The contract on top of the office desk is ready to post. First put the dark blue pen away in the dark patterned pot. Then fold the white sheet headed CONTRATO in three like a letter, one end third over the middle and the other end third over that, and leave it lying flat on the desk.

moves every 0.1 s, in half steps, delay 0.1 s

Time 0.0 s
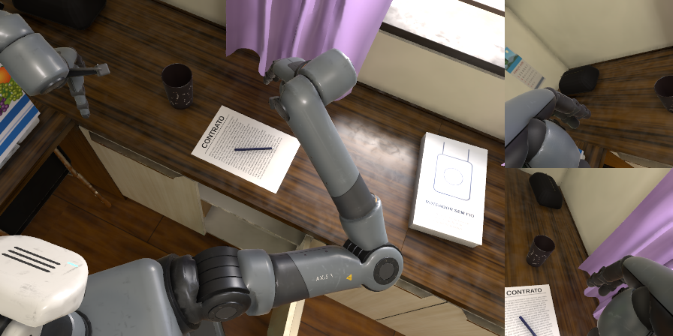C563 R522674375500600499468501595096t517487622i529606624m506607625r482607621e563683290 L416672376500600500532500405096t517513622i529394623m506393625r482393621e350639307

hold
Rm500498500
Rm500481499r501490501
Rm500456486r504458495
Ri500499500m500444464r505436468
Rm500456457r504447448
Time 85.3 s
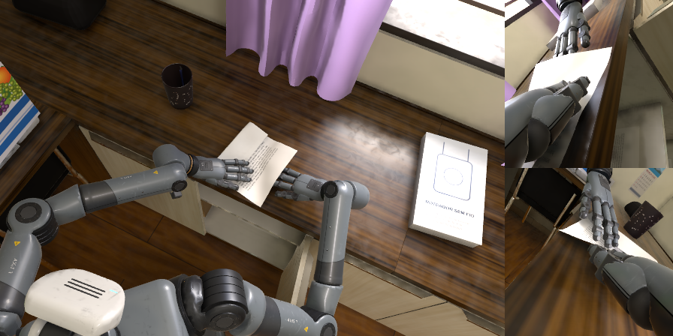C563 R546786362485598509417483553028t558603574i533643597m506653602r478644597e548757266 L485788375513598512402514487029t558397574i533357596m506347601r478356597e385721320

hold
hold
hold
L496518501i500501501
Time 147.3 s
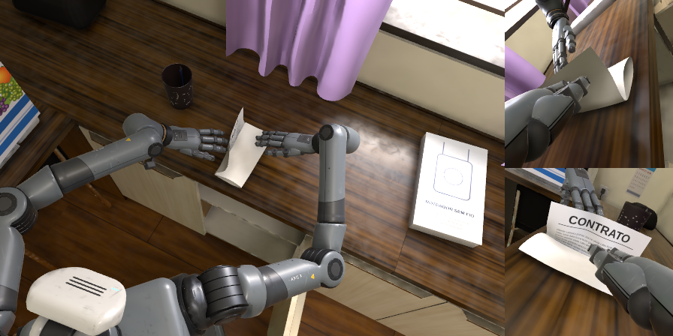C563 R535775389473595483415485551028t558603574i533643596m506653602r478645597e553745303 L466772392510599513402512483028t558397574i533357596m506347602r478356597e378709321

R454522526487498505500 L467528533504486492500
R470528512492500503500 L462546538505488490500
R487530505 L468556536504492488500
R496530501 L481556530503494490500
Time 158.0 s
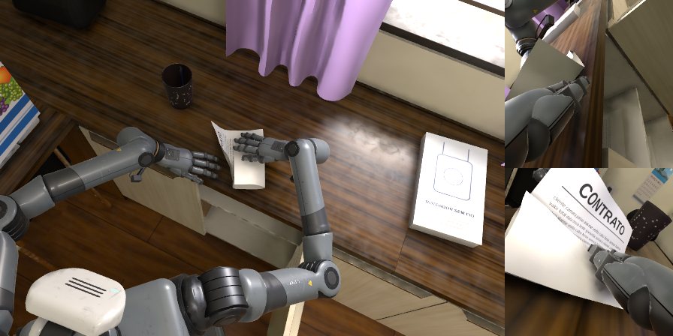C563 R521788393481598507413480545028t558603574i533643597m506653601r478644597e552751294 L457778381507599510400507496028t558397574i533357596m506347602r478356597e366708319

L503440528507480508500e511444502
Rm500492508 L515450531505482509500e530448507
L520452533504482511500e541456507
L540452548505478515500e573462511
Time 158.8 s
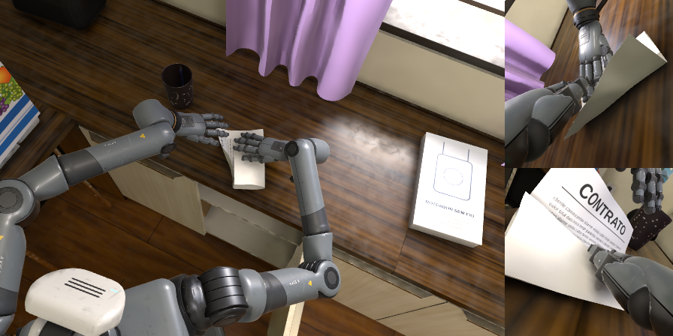C563 R521788393481598507413480545028t558603574i533643597m506653601r478644597e552751294 L470759399486598516407493464028t558397574i533357596m506347602r478356597e396698321

L501568516502498499500
L484574508
L482572502
L485564501
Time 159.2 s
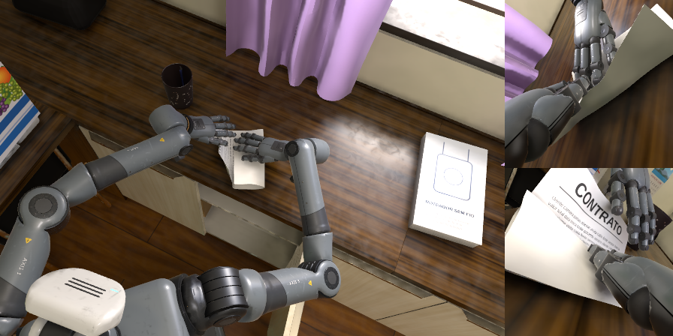C563 R520787393481598507413480545028t558603574i533643597m506653601r478644597e552751294 L470774402486598516408493461028t558397574i533357596m506347602r478356597e398707321

L490552501
L494540502
R504506499 L498532501
R504498501499496496500 L499526498m500501500
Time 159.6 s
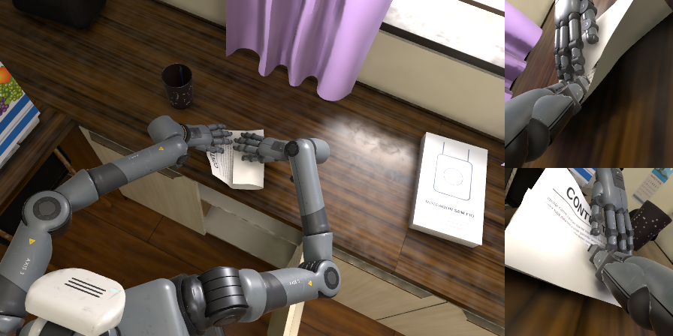C563 R521787393481598507413480546028t558603574i533643597m506653602r478644597e552751294 L468783402487598517408494461029t558397574i533356595m506345600r478356597e397711321

R508492499503492497500 Li500503503m500501501
R510498480508488504500 L502518499496498508500m500504505
R510506456509486514500m500498503 Li499504505m500505507
R508512444508488516500m500501500 Li499504505m500505506
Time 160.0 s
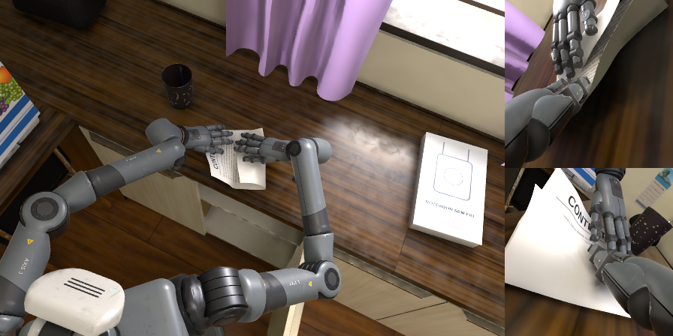C563 R521786391480598509411478541025t558603574i533643597m506647608r478644597e552751292 L468784402490598518408498461032t558397574i534354591m506343596r478356597e396713321

R505516446506490513500m500504496 Lm500507507
R501518453504492507500m500505495 Li499504506m500508508
R500518464501494504500t502499500m500505494 L494512502i499506508m500507508
R499512479501496504500t503499500 Lm500509511
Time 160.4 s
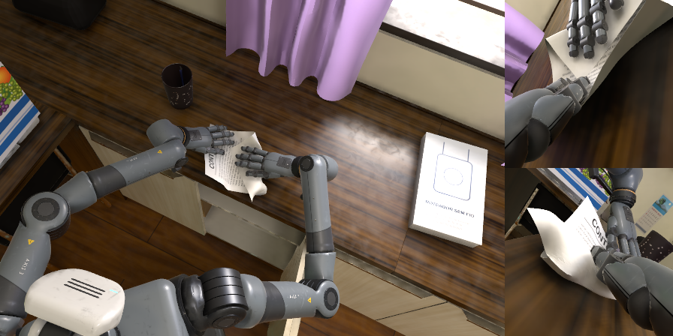C563 R522787379470594513411467532026t554604574i533643597m506651604r478645596e551755281 L469784402490598518408498462032t558397574i534353591m506343596r478356597e396713321

R500508494501498502500t505499500m500503497 Li499508509m500510512
Rm500503496 Li499508510m500510512
Rt505498500m500502497 Li499509510m500511512
Rt504498500r500499502 Li499509510m500511512
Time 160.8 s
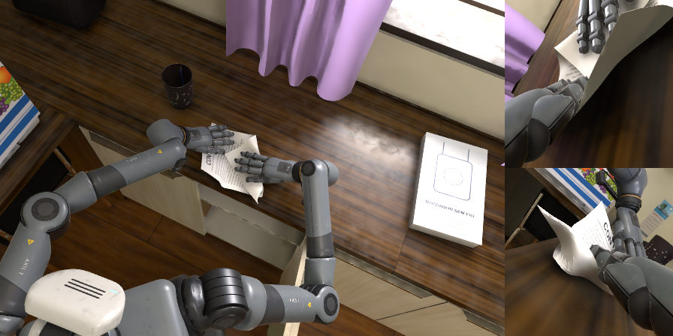C563 R521788377469594513411466531028t557604574i533643597m506653601r478645596e550755280 L470784402490598519408498462031t558397574i534355593m506344598r478356597e396713321

Rm500499501 L492516501i499509510m500511512
Rt503499500r500498502 Li499510511m500511512
Rr500499500 Lm500512512
Lm500512512
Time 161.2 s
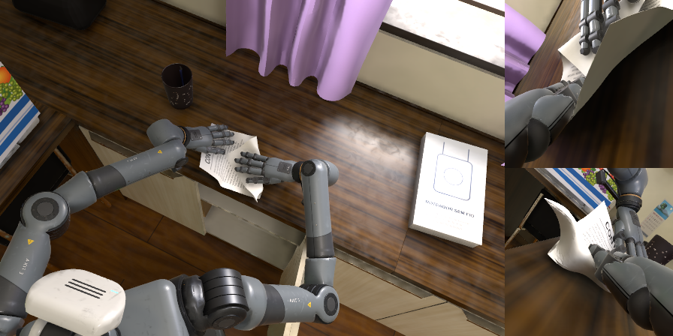C563 R521788378468594513411466531029t559603574i533643597m506653601r478644597e550755280 L470784402491598519408499462030t558397574i533356595m506345599r478356597e396713321

Rt501500500r500500499 Lm500512512
R501504502
Lm500512512
Rt501499500r500500501
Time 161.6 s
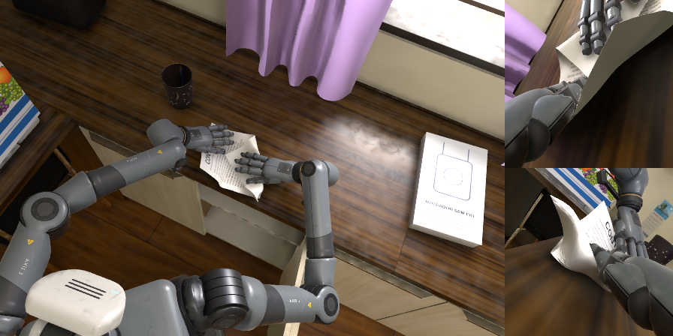C563 R522788377469594513411466531029t560602574i533643597m506653601r478644597e550755280 L470784402491598519408499462029t558397574i533357596m506347601r478356597e396713321

R499504504
R501502515499502498500t499500500
R503500528499504496500 Lm500512512
R503498546496504495500 Li499508508
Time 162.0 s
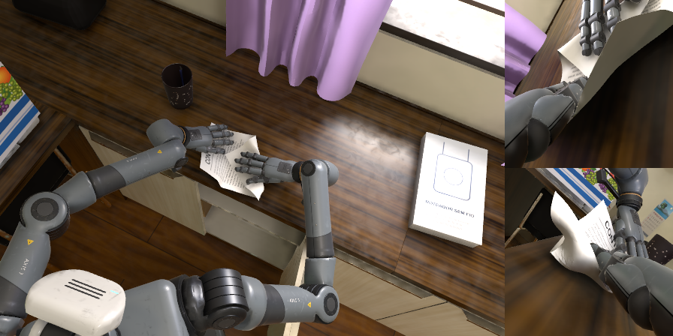C563 R522788379470594513411467532030t562601574i533643597m506653601r478644598e550755282 L470783402491598519408499461028t558397574i533357596m506347601r478356597e396713321

R502496561494504494500t497501500r500500499 L490520501494498513500
R501494570494506489500t498501500
R499492572496506489500 Li499508508
R500496549497502492500t499500500
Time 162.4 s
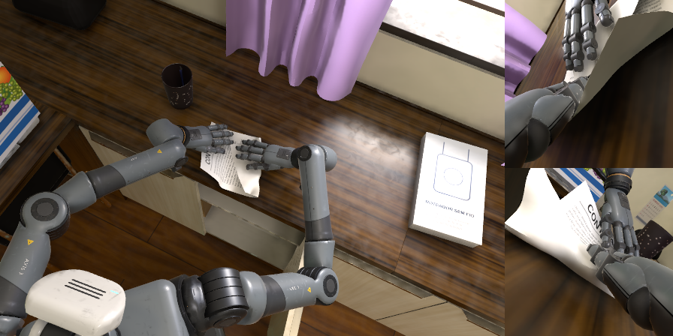C563 R522787390475596510411473536029t559603574i533643597m506653601r478643597e551753292 L470783402491598519408499462028t558397574i533358597m506347602r478356597e396713321

R500500519
hold
Lm500511511
hold
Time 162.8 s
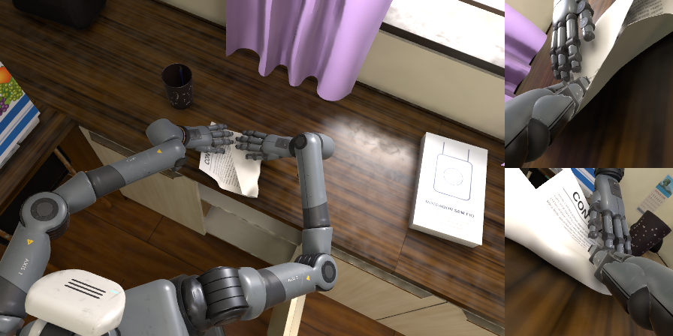C563 R523786396478597509410476537028t557603574i533643597m506653601r478644597e550751298 L470783402491598519408499462028t558397574i533358597m506347602r478356597e396713321

hold
R499504504 Li499507507
R498506507
hold
R499504504
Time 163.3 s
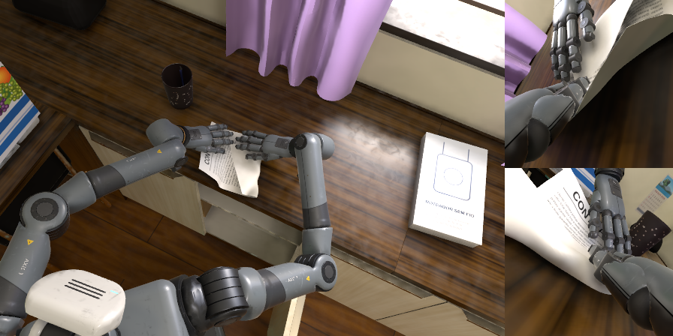C563 R522787396478597509410476537029t557603574i533643597m506653601r478644597e550751299 L470783402491598519408499462028t558397574i533358597m506347602r478356597e395713321

hold
Li499507507
R501498504 Lm500510510
R510472503500502500500e512484498
R518444504500506500500
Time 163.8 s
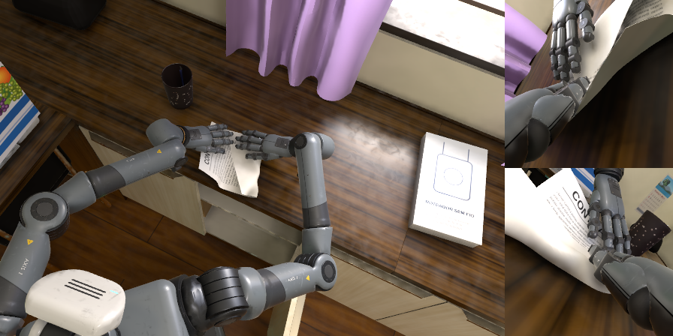C563 R523784396478597510410476537029t557603574i533643597m506653601r478644597e551750299 L470783402491598519408499462028t558397574i533358597m506347602r478356597e395713321

R532434506498508501500 Li499506506
R547436507498508501500
R561450506500510500500
R573466504500512500500 L491520499
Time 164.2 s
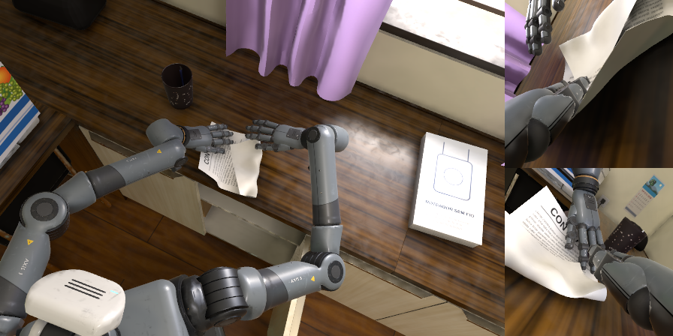C563 R531771397478597511413476542029t557603574i533643597m506653601r478644597e553745299 L470783402491598519408499462028t558397574i533358596m506347602r478356597e395713321

R583486501498514501500
R587506493497514499500
R585524483499512498500
R577532478500508500500 Li499506507
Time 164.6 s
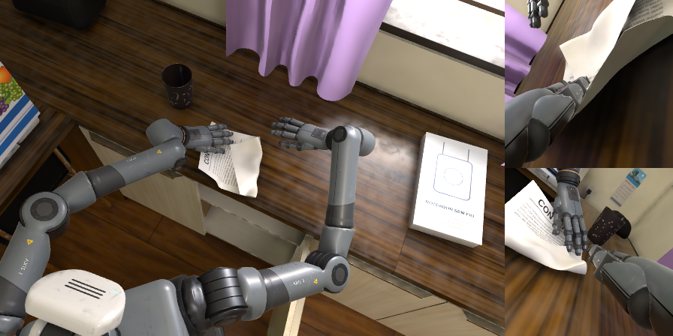C563 R549769395480597513417476551029t557603574i533643597m506653601r478644597e555742298 L470783402491598519408499462028t558397574i533358596m506347602r478356597e395713321

R546526486
R514512497499502498500 Lm500510510
hold
Li499506506
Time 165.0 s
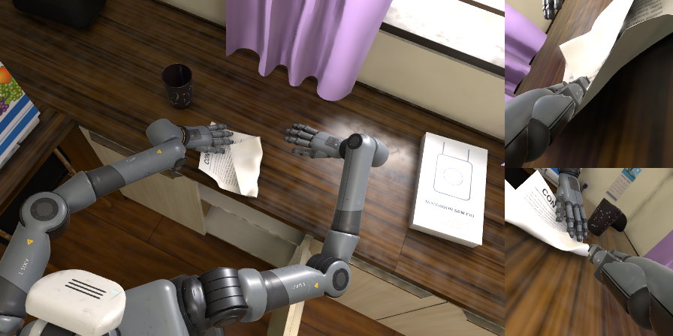C563 R558772392480597514419476553029t557603574i533643597m506653601r478644597e556743295 L470783402491598519408499462028t558397574i533357597m506347601r478356597e395713321

Li499506506
hold
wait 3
R498512465e507506458
R494522426
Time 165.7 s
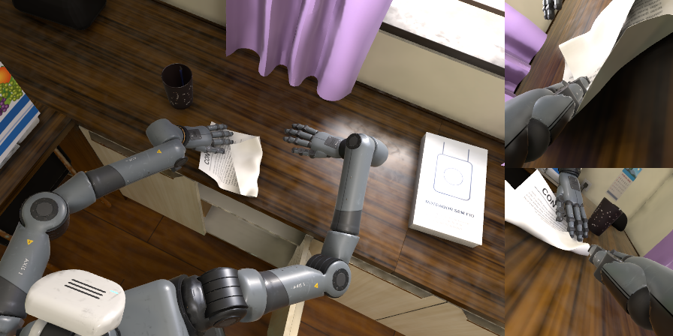C563 R557773391480597514419476553029t557603574i533643597m506653601r478644597e556743292 L470784402491598519408499462028t558397574i533357596m506347601r478356597e395712321

R490526410
R484528410 Lm500511510
R475532415
R473530427
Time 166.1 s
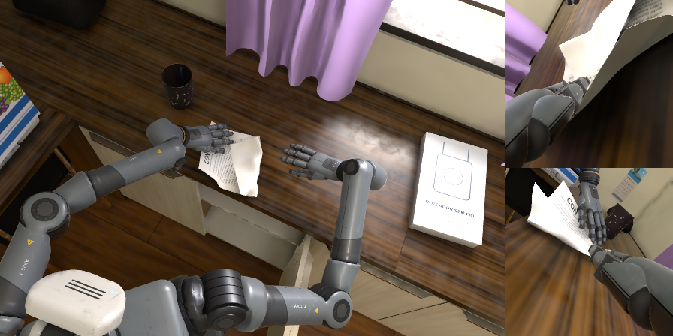C563 R554778371481597514419476553029t557603574i533643597m506653601r478644597e554749271 L470784402491598519408499461028t558397574i533357596m506347601r478356597e396713321

R483518457
R495508487
Lm500510510
hold
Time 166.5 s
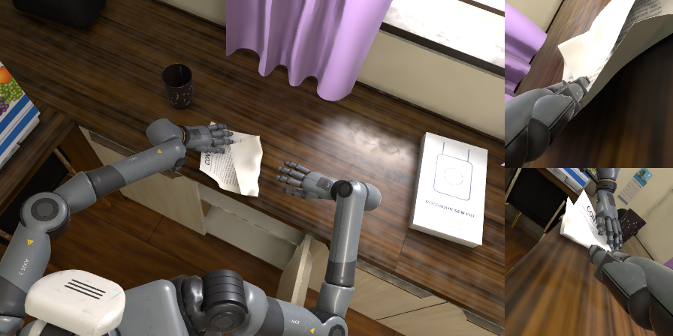C563 R551781363480597514419476553029t557603574i533643597m506653601r478644597e552751265 L470783402491598519408499461028t558397574i533357596m506347601r478356597e396713321

R498506501
R484528484501492497500
R469546471502486493500
R458534483502490495500
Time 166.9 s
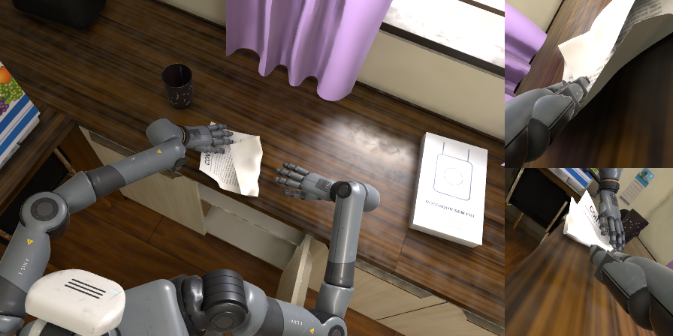C563 R549785360481597514416477550029t557603574i533643597m506653601r478644597e551752261 L470784402491598519408499461028t558397574i533357596m506347601r478356597e395713321

R449514500e495504485 Lm500510511
R454498507
R458488508
R463482510
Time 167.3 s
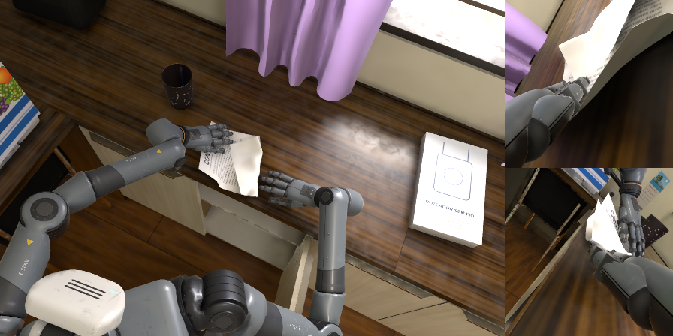C563 R539786359483597514415478547029t557603574i533643597m506653601r478644597e550753259 L469783402491598519408499461028t558397574i533357596m506347601r478356597e395713321

R470482510 L493520498
R482490508
R494498506
hold
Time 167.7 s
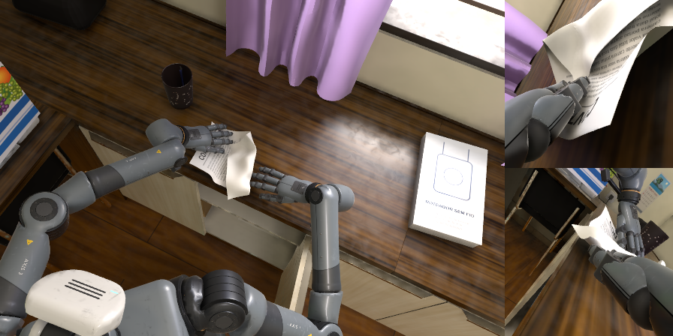C563 R533783360482597514415478547028t557603574i533643597m506653602r478644597e550753259 L469783402491598519408499461028t558397574i533357596m506347601r478356597e395713321

Lm500511510
Rm500501499
hold
hold
hold
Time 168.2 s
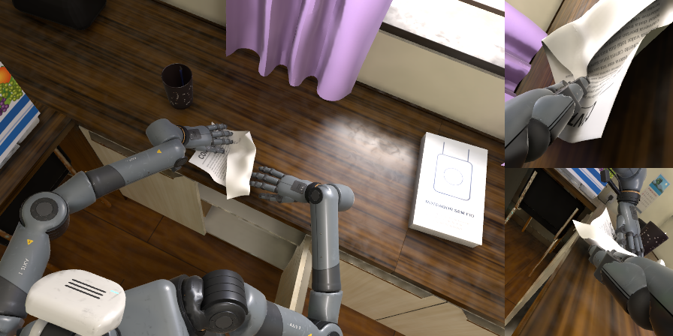C563 R533783361482597514415477547029t557603574i533643597m506653601r478644597e550753260 L469783403491598519408499461028t558397574i533358597m506347601r478356597e395713321

hold
R519516500 Li499505506
R539528495
R556520498m500499500
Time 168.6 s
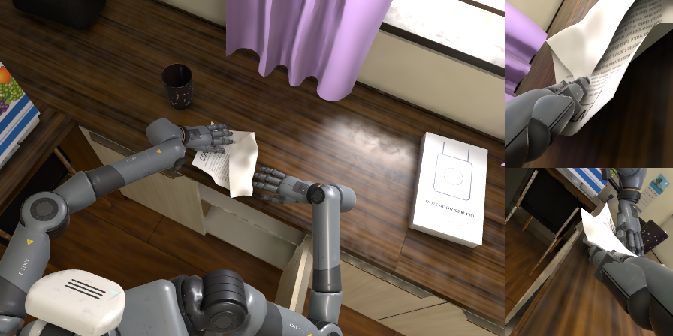C563 R537786360482597514415477547029t557603574i533643597m506654601r478644597e550753259 L469784402491598519408499461028t558397574i533357596m506347601r478356597e395713321

R566502503 L495518498
R577484514 L493504498i499505505
R584474522 L490488497
R572474532 L482476498
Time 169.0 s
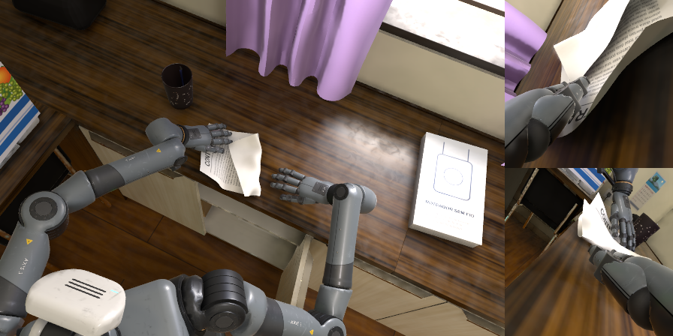C563 R554783362482597514415477547028t557603574i533643597m506652601r478644597e553750266 L469782402489598518408497461024t558397574i533360600m506351606r478356597e395711321

R554478534 L478470497i500501501m500505506
R529486522 L484476497i500497497m500501501
Li500496496m500493493
R500500500 Li500496496m500493493
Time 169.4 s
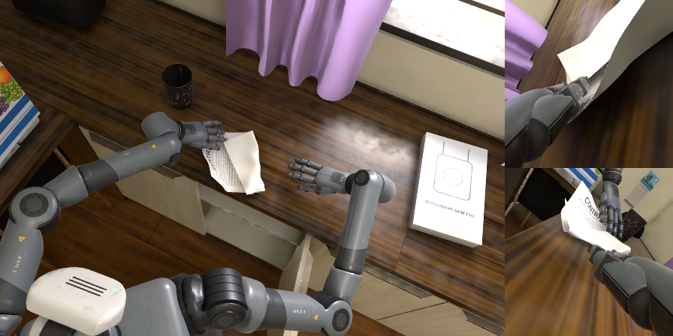C563 R561780367482597514415477547028t557603574i533643597m506652601r478644597e555748273 L465778402486598517408493461023t558397574i533359599m506355610r478356597e392708321

Lm500492492
hold
hold
R499498498
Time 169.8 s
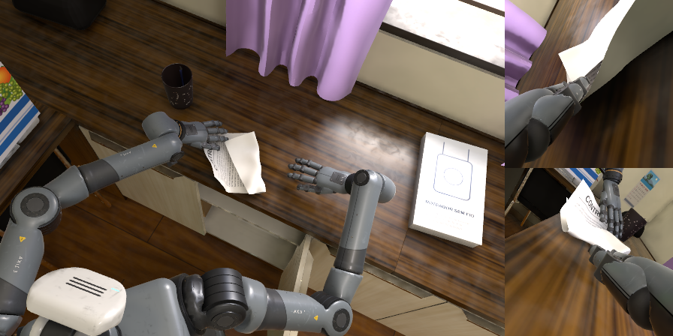C563 R561780367482597514415478547028t557603574i533643597m506652601r478644597e555748273 L465777402485598516408493461028t558397574i533357596m506348602r478356597e392708321

R499498496
hold
hold
hold
R502500499 L494470502501502496500
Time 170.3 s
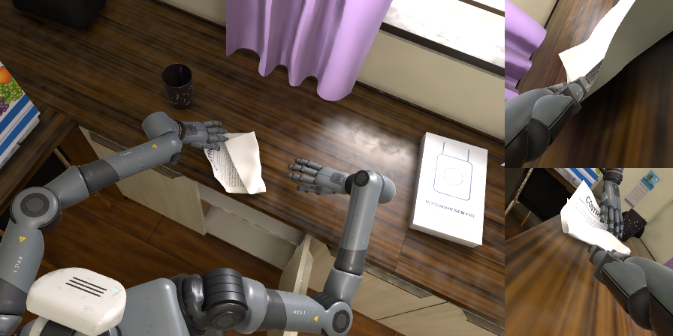C563 R561780366482597514415478547028t558603574i533643597m506652601r478644597e555748272 L465777402485598516408493461028t558397574i533357596m506347602r478356597e392708321

L487440505499506492500
L473426503499510485500
L458434495498512482500
L433464485497514480500e408498489
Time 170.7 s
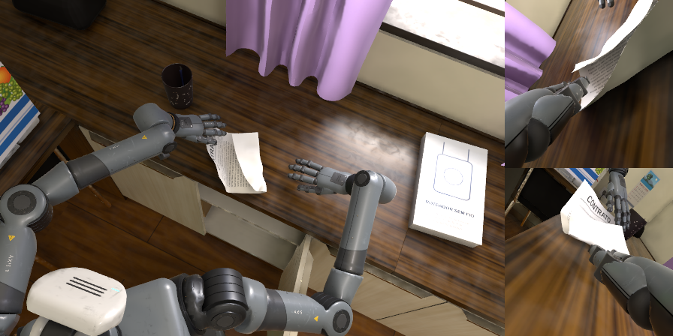C563 R562780366482597514415478547028t557603574i533643597m506652601r478644597e555748272 L463767402492598517406499465028t558397574i533357596m506347602r478356597e386705322

L416498472497514480500
L417532461498514482500
L429554459497514486500
L459542474497510492500
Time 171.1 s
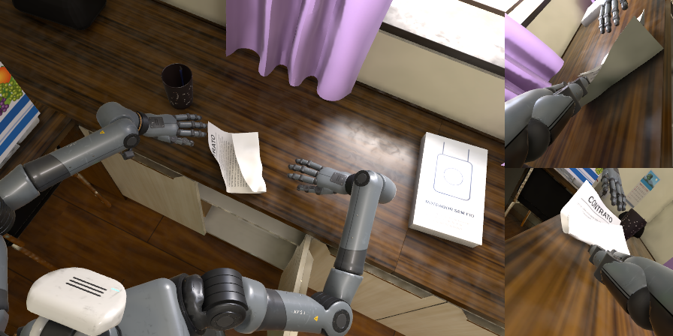C563 R561780366482597514415478547028t557603574i533643597m506652601r478644597e555748272 L446767396510598515404513476028t558397574i533357596m506347602r478356597e360711317

L486518490
hold
R500500500
hold
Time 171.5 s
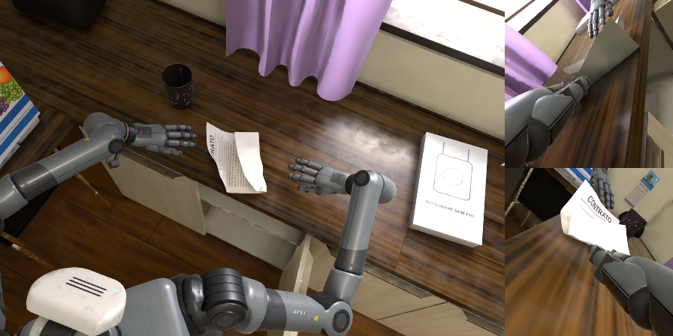C563 R562780366482597514415478547028t557603574i533643597m506652601r478644597e555748272 L443771393512598514403515479028t558397574i533357596m506347602r478356597e358713316

hold
hold
hold
hold
